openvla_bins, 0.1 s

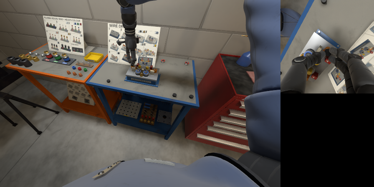R -57 -229 722, 0 63 77, -31 -73 60, 9, tips 0 -17 177, 15 16 178, -15 15 178. Base. Camera 536, 0 -63 -77

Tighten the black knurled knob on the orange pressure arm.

128 128 128 128 106 101 16 128 128 128 128 128 128 128 128 128 128 128 128
